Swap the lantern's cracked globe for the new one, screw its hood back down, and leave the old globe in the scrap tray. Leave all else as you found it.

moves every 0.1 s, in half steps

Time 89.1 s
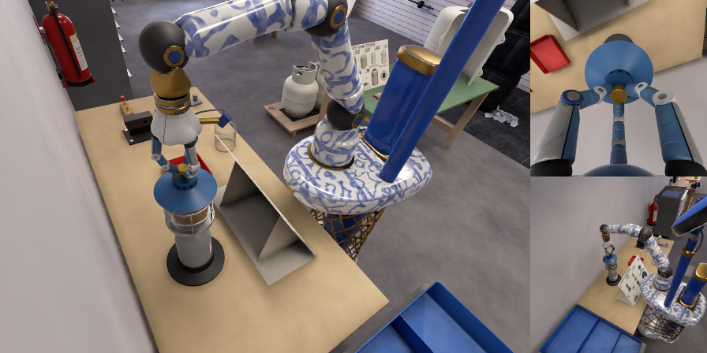C545 R469609361500600501478501403021t500481647i517510646m484509647e535540408

R500498500500424500500
R500498500500424500500
R500498500500422500500
R500498500500436500500
R500498500500468500500
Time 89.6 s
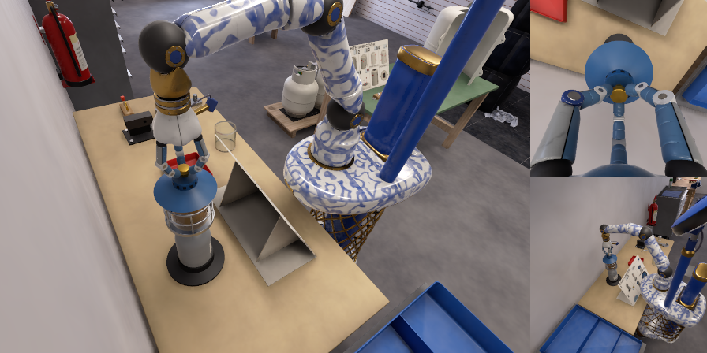C545 R469609361500600501540501408021t500482647i517510646m484510647e533540410

Rt500506497i493495496m508495496
Rt500505498i494496497m507496497
hold
R500498500500500500500t500506498
Rt500507497i492495496m509495496
Rt500508497
R500496500
hold
R500496500
R500500500
hold
hold
hold
hold
hold
Rt500506497i493495497m508495496
hold
hold
Rt500506498i494497498m507496497
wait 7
Rt500503499i497498499m503498499
Rt500501500i499500500m501500500
Rt500499500i501501500m499500500
Rt500498500i502501500m499501500
Rt500498500i502501500m498501500
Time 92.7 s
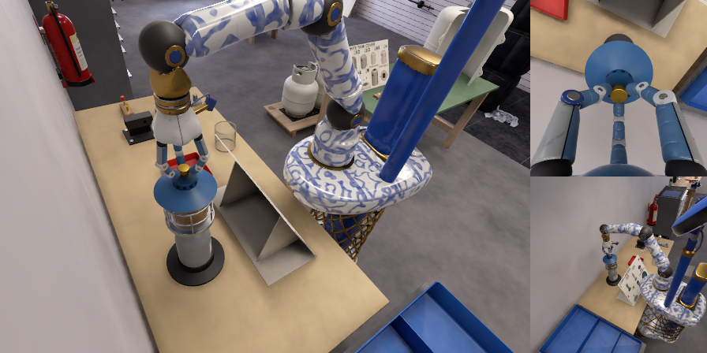C545 R469609361500600501541501409025t500480647i518511647m483510647e533540410

Rt500497500i503501500m497502500
Rt500495499i503502499m496502499
Rt500496499
Ri501501500
hold
Rt500501500
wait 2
R502500501
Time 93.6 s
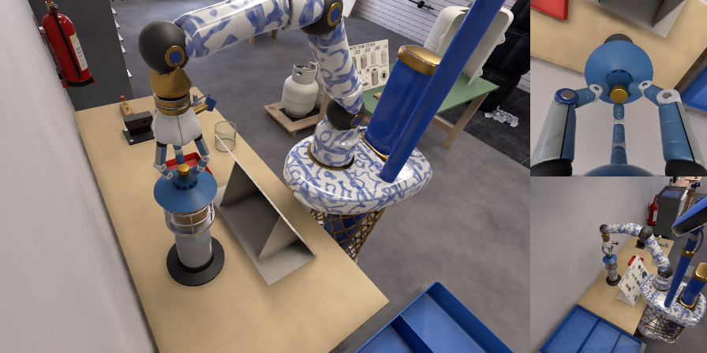C545 R469609361500600501541501409033t500476647i521513647m479513646e533540410

R502502501
hold
hold
hold
Rt500505500i495497500m504497500
hold
